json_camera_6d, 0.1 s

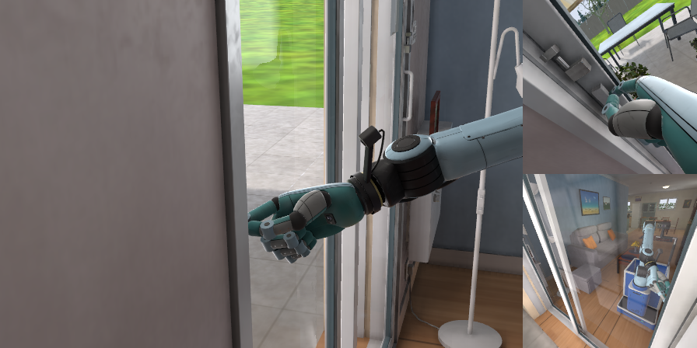R 11 113 874, -49 63 -60, -80 -5 60, 0, tips 39 93 113, 33 133 144, 6 48 76, -12 44 70, -26 45 65. Camera 1488, -3 -95 -31
{"arm": {"position": [0.011, 0.113, 0.874], "rotation": [-0.348, -0.774, -0.529, -0.799, -0.050, 0.599], "gripper": 0.000, "thumb": [0.039, 0.093, 0.113], "index": [0.033, 0.133, 0.144], "middle": [0.006, 0.048, 0.076], "ring": [-0.012, 0.044, 0.070], "little": [-0.026, 0.045, 0.065]}}

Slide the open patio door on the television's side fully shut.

{"arm": {"position": [0.013, 0.095, 0.874], "rotation": [-0.342, -0.767, -0.543, -0.825, -0.032, 0.565], "gripper": 0.000, "thumb": [0.039, 0.092, 0.113], "index": [0.037, 0.124, 0.147], "middle": [0.006, 0.048, 0.076], "ring": [-0.011, 0.044, 0.070], "little": [-0.026, 0.045, 0.065]}}
